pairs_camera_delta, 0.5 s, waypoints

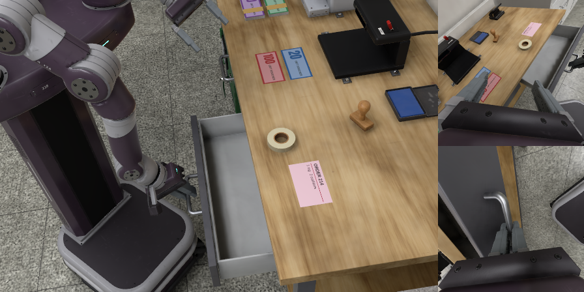R -79 125 1286, 58 38 72, -79 49 38, 12. L -24 -295 1283, 70 71 12, -71 71 -2, 94. Camera 1771, -9 -65 -75

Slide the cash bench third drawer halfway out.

R: position x=-17 y=+3 z=+3 rotation rx=+0.5 ry=-0.7 rz=+0.5 grip=-12 | L: position x=-1 y=+0 z=+0 rotation rx=+0.0 ry=+0.0 rz=-0.1
